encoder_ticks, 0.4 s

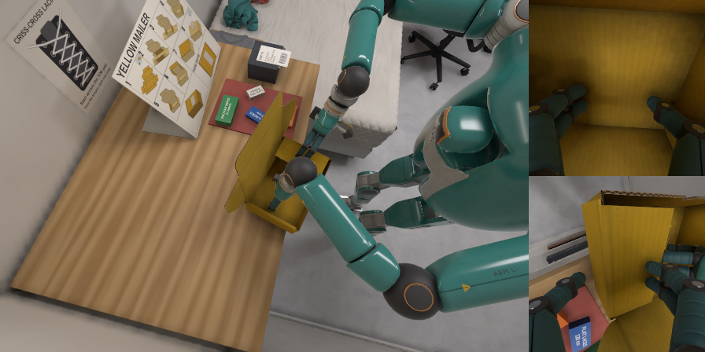R joints 75 50 -68 113 61 -64 17, 471 -32 82, 31 35 -88, 35 82 45, 77, tips 0 -49 145, 12 44 147, -12 45 146. L joints 74 37 -62 79 69 -80 -60, 547 95 20, 11 -8 -99, 43 90 -3, 78, tips 0 48 145, 12 -48 147, -12 -47 147. Torso joints 471. Base. Camera 615 307 741, -3 -35 -94, -100 -5 5
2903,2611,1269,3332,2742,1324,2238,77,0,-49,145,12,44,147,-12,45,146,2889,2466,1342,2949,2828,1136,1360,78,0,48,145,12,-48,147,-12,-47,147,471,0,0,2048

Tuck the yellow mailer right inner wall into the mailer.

2925,2584,1257,3302,2758,1298,2220,57,0,-38,145,12,36,147,-12,35,147,2878,2459,1335,2937,2819,1154,1355,76,0,45,146,12,-49,148,-12,-47,147,469,0,0,2048
